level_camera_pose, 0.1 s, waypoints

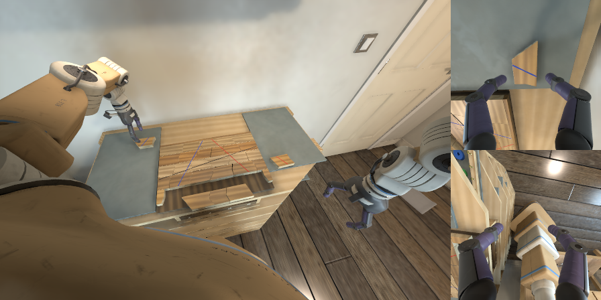R 352 478 152, -1 100 0, 33 0 -94, 79, tips 0 -48 146, 0 47 147. L -422 524 522, 0 100 -1, -22 1 98, 68, tips 0 43 146, 0 -42 146. Base. Camera 606, 0 78 63, 100 0 0
R588620288499600500533500406079t500500500i500500500 L395631381500600499478501598068t500500500i500500500 B500500500

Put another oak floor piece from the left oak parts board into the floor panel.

R588620288499600500534500406079 L395634380500600499479501598069
